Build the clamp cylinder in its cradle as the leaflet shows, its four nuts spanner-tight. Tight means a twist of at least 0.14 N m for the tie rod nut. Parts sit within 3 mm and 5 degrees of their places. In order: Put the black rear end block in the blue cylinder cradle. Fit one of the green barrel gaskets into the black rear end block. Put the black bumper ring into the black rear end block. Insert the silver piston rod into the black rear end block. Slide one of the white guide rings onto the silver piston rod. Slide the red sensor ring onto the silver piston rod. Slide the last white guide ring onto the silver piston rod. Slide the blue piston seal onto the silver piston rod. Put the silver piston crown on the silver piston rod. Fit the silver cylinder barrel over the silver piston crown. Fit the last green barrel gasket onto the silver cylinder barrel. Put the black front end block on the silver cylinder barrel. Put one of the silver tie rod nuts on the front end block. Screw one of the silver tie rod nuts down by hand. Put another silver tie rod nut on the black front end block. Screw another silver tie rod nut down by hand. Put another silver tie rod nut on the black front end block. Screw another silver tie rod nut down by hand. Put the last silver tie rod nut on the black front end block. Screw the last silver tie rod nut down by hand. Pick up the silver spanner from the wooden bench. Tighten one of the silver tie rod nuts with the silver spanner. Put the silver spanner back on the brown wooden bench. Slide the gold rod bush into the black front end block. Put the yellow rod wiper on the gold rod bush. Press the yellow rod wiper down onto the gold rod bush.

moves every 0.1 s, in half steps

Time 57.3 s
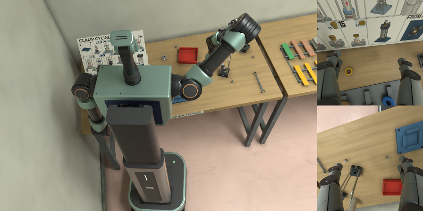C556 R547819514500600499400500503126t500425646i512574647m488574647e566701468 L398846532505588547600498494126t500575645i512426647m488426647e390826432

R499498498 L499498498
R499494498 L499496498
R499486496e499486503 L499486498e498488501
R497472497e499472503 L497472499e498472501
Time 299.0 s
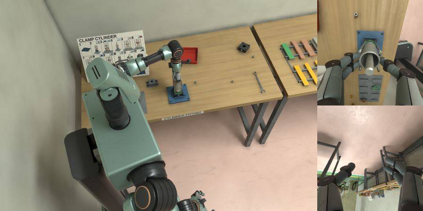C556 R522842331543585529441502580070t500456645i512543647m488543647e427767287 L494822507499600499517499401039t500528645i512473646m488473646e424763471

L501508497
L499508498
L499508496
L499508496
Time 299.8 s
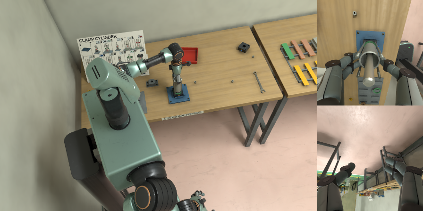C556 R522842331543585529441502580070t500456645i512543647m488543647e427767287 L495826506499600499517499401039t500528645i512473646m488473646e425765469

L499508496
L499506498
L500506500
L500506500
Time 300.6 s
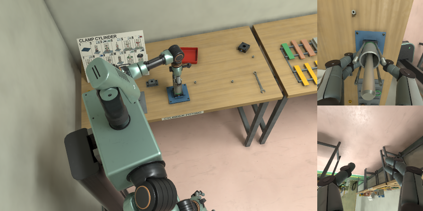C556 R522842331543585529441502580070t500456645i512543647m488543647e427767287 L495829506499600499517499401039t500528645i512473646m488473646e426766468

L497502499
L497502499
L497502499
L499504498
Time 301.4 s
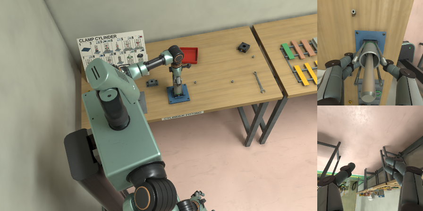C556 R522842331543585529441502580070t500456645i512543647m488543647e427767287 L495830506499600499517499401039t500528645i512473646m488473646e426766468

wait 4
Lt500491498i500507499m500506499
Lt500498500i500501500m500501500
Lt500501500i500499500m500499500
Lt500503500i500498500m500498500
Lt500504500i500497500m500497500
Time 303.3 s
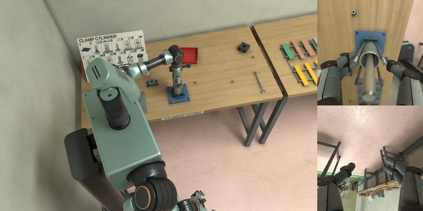C556 R522842331543585529441502580070t500456645i512543647m488543647e427767287 L495829507499600499517499401057t500538646i512464647m488464646e426766468

L496464499
L495454498t500504500i500496500m500496500
L497446497
L498440494t500504500i500496500m500496500
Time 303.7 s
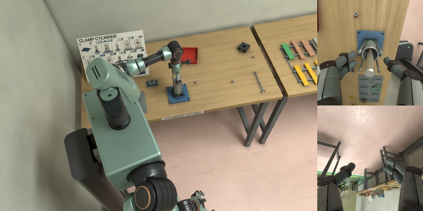C556 R522842331543585529441502580070t500456645i512543647m488543647e427767287 L494821507499600499517499401063t500541646i512461647m488461646e423762472

L498436494
L499438496t500504500i500495500m500495500
L499446498
L500458500t500506500i500494500m500494500
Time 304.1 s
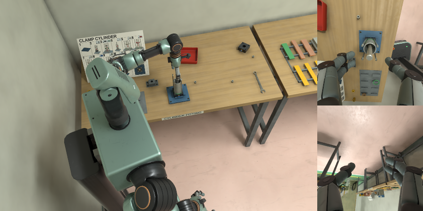C556 R522842331543585529441502580070t500456645i512543647m488543647e427767287 L494809506499600499517500401071t500545646i512456647m488456647e421757477

L500468500
L499478498
hold
hold
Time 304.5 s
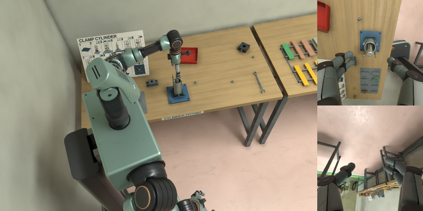C556 R522842331543585529441502580070t500456645i512543647m488543647e427767287 L494804506499600499517499401080t500549646i512452647m488452646e421755478

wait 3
Lt500503501i500497501m500497501
Lt500511502i500489502m500489502
Lt500519501i500481501m500481501
Lt500522499i500479499m500482500
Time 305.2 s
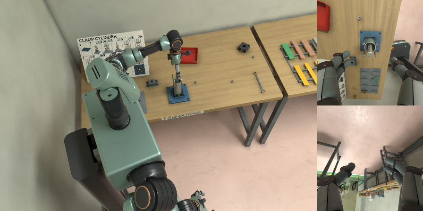C556 R522842331543585529441502580070t500456645i512543647m488543647e427767287 L494804507499600499517499401100t500559647i512442649m488442648e421755478

Li500484498m500484498
Lt500509498
Lt500503499m500495499
hold
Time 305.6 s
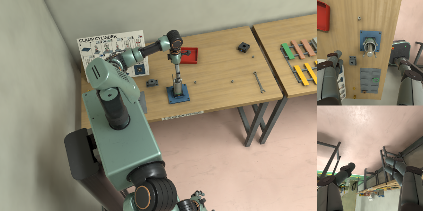C556 R522842331543585529441502580070t500456645i512543647m488543647e427767287 L494804507499600499517499401126t500575645i512426647m488427647e421755478

L497496499t500497500i500502500m500503500
L492498496t500489500i500511500m500511500
L484500491500502500500t500496502i500502501m500502501
L473504484500504500500t500499500i500500499m500500499
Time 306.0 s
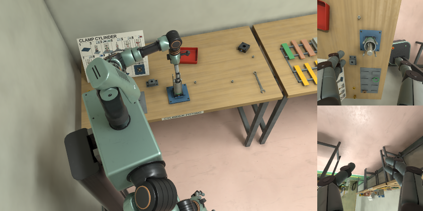C556 R522842331543585529441502580070t500456645i512543647m488543647e427767287 L493804506499600499516499401118t500568646i512433647m488433647e419753479

L465506478500506500500t500494499i500505499m500506499
L457508473500508500500t500491499i500510499m500511499
L453512470500510500500t500490499i500511500m500511500
L452524470500518500500t500492500i500512500m500512500
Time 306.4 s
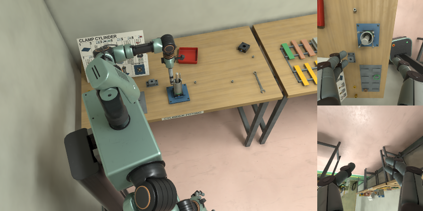C556 R522842331543585529441502580070t500456645i512543647m488543647e427767287 L484807501499600500510500401104t500561646i512440647m488441646e408743483

L453538476500526500500t500494500i500512500m500513500
L458546483498530501500t500495500i500512500m500512500
L464548487498532501500t500494499i500512496m500512494
L464550487500534500500t500493499i500512491m500512489
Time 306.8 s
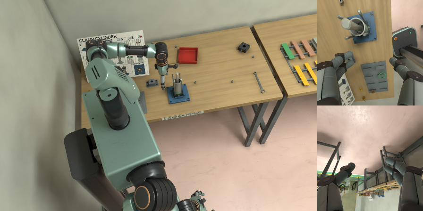C556 R522842331543585529441502580070t500456645i512543647m488543647e427767287 L475816498498600499490499401082t500554646i512454646m488455646e401735484

L461552486500536500500t500492500i500511489m500506493
L459550487500534500500t500491497i500505493m500504493
L459550487500534500500t500490493i500503494m500503495
L459548485500534500500t500490490
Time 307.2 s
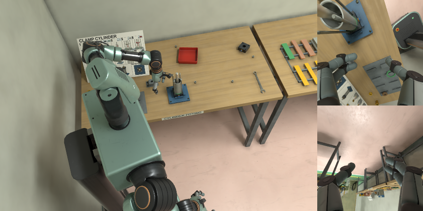C556 R522842331543585529441502580070t500456645i512543647m488543647e427767287 L466828496498600500465499406061t500543643i512465636m488464635e397736481

L458546483500534500500t500495493
L453546480500534500500t500497494
L450540479500534500500t500498497i500501500
L448538478500534500500t500498502i500503499m500503499
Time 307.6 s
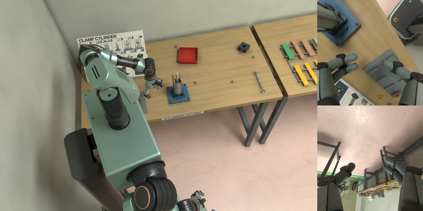C556 R522842331543585529441502580070t500456645i512543647m488543647e427767287 L457837493499600500443499418053t500536634i512466633m488466633e392736479

L448538480500534500500t500500501i500501500m500499500
L448536478500534500500t500500499i500499500m500499500
L445534477500534500500t500500497
L443534476500534500500
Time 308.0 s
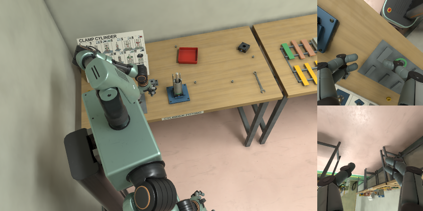C556 R522842331543585529441502580070t500456645i512543647m488543647e427767287 L447844489499600500426499433052t500536634i512467633m488466633e388735476

L440532474500534500500
L440528472501534502500
L440524474501532502500
L443520477500532500500
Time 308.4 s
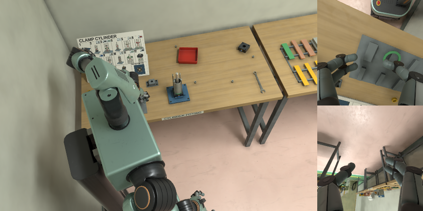C556 R522842331543585529441502580070t500456645i512543647m488543647e427767287 L433852484498600501410499456053t500536633i512466633m488466633e383734472

L448516484500530500500
L455514486500526500500
L459512485500522500500
L465508485500520500500
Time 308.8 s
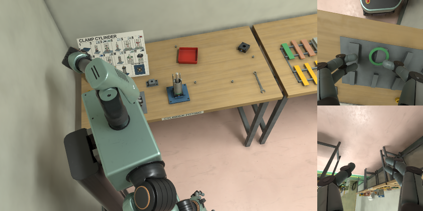C556 R522842331543585529441502580070t500456645i512543647m488543647e427767287 L422855481499600501403499474053t500536633i512466633m488466633e379732470

L470506487501516502500
L478508491501510502500
L489510493500506500500
hold
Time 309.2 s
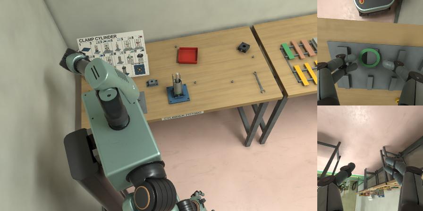C556 R522842331543585529441502580070t500456645i512543647m488543647e427767287 L417858480499600501402499483053t500536633i512466633m488466633e377733468

hold
hold
hold
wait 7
L502500499
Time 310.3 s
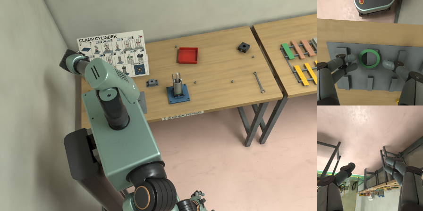C556 R522842331543585529441502580070t500456645i512543647m488543647e427767287 L418858480499600501401499483053t500536633i512466633m488466633e377733467

hold
hold
hold
L502500499t500501501i500498503m500498503
L502502499
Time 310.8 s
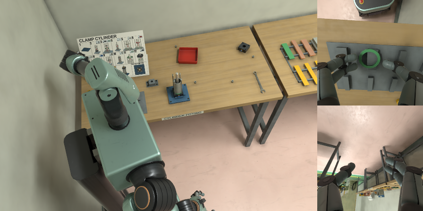C556 R522842331543585529441502580070t500456645i512543647m488543647e427767287 L418858480499600501401499483053t500536633i512466633m488466633e377734467

L502504499
L502506499t500500501
L502508499t500500501
L502508499t500501501
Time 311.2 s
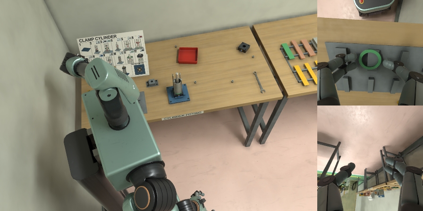C556 R522842331543585529441502580070t500456645i512543647m488543647e427767287 L418860480499600501401499483056t500536634i512464636m488464636e377736465

L502508499
L503506501
hold
L501500497
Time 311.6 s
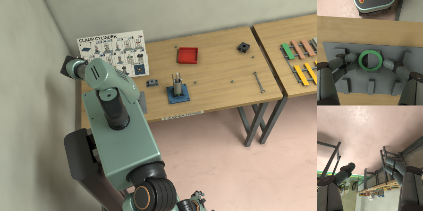C556 R522842331543585529441502580070t500456645i512543647m488543647e427767287 L418861480499600501401499483057t500537635i512464636m488464636e376738463

L501500497
hold
hold
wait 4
Lt500495495i500504495m500505495
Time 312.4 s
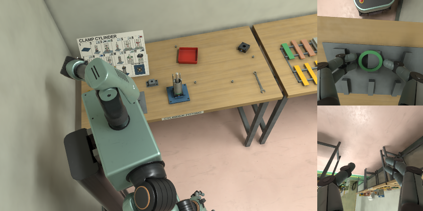C556 R522842331543585529441502580070t500456645i512543647m488543647e427767287 L418862480499600501401499483056t500537635i512464636m488464636e376739463

Lt500497499i500502500m500502500
Lt500499498i500503496m500503496
Lt500499499i500500499m500499500
Lt500499501i500502499m500502499
Lt500501500i500501498m500501498
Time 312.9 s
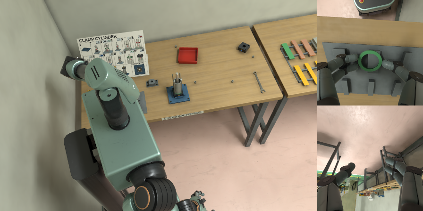C556 R522842331543585529441502580070t500456645i512543647m488543647e427767287 L418862480499600501401499483050t500534632i512467632m488467633e376739463

Lt500499500i500501500m500501500
Lt500498499i500502499m500502499
Lt500499498i500499500m500499500
Lt500498499i500501499m500501499
Lt500498498i500502499m500502499
Lt500496499i500504499m500504499
Lt500497499i500505499
Li500501500
Lt500496499i500502499m500502499
Lt500494498i500503499m500503499
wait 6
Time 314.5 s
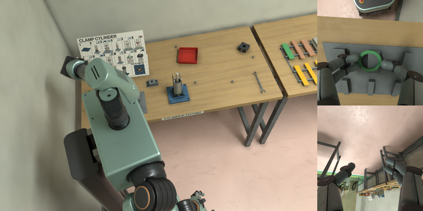C556 R522842331543585529441502580070t500456645i512543647m488543647e427767287 L418861480499600501401499483044t500531630i512470631m488470631e376739463

L502490499
L502482499
L504476499500498500500
L511474500500494500500
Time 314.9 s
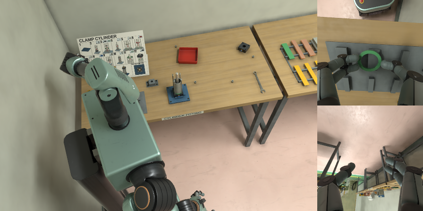C556 R522842331543585529441502580070t500456645i512543647m488543647e427767287 L418859480499600501402499482044t500531630i512470631m488470631e377735466

L525478506500488500500
L538484512498482501500
L546486518498476501500
L552482520500472500500
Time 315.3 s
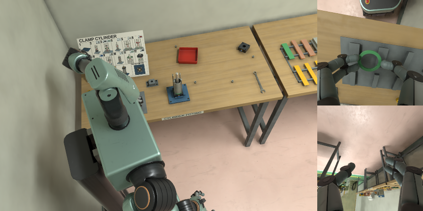C556 R522842331543585529441502580070t500456645i512543647m488543647e427767287 L425855483498600500404498470044t500531630i512470631m488470631e380733470

L559476522500468500500
L562472521500466500500
L562470521500466500500
L560468521500466500500
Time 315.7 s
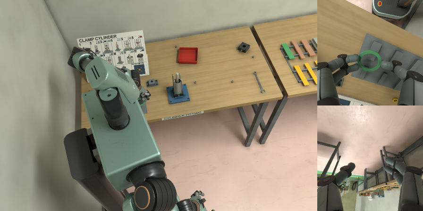C556 R522842331543585529441502580070t500456645i512543647m488543647e427767287 L436851487498600500413498451044t500531630i512470631m488470631e385735474

L558468520500466500500
L555466517500466500500
L556462514502466499500
L557458512502466499500
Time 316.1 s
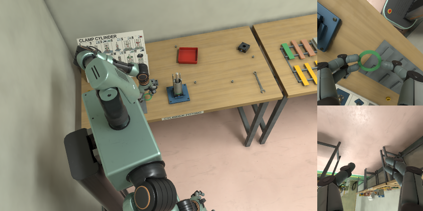C556 R522842331543585529441502580070t500456645i512543647m488543647e427767287 L448844491498600499428498431044t500531630i512470631m488470631e390736477

L555456511500466500500
L551452512500466500500
L548450517500466500500
L549450519500466500500
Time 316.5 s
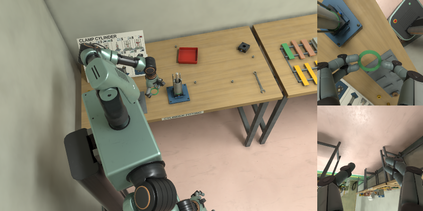C556 R522842331543585529441502580070t500456645i512543647m488543647e427767287 L459835493498600499447498415044t500531630i512470631m488470631e394735480

L546450518500464500500
L541450515500464500500
L540448511500466500500
L539446510500466500500
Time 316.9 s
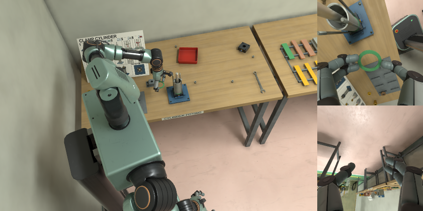C556 R522842331543585529441502580070t500456645i512543647m488543647e427767287 L470823497499600498474498404044t500531630i512470631m488470631e399735483

L537446508500466500500
L534446505500466500500
L534442505500466500500
L534444507500468500500
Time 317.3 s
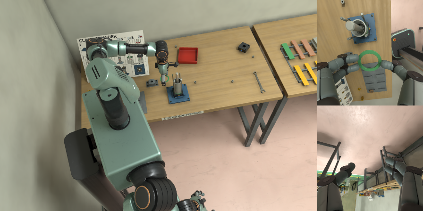C556 R522842331543585529441502580070t500456645i512543647m488543647e427767287 L478812499499600498499498400044t500531630i512470631m488470631e403733485

L539464516500476500500
L548486523500484500500
L549494525500488500500
L547498524500492500500
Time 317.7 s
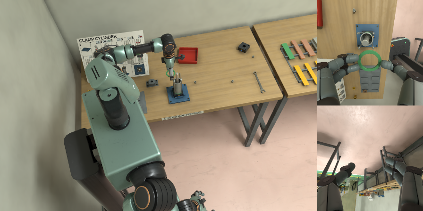C556 R522842331543585529441502580070t500456645i512543647m488543647e427767287 L487807503500600497513497401044t500531630i512470631m488470631e412748481

L541508520503494501500
L536518513503496501500
L521526505502498499500
L507530502
